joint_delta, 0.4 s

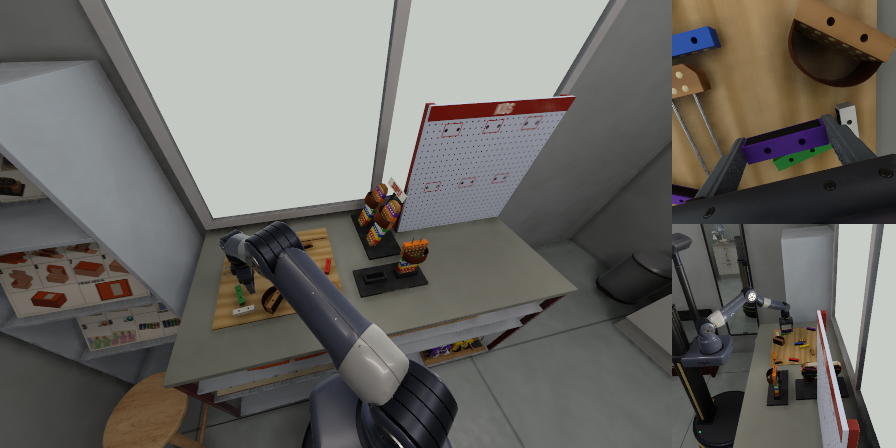R joints -35 75 44 0 61 119, 571 362 79, 0 0 -100, -99 -10 0, 81. Torso joints 592. Base. Head -12 43. Camera 23 138 843, 72 -15 -68, -20 -98 0

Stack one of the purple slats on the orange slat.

R499492498500511501489 B500500500
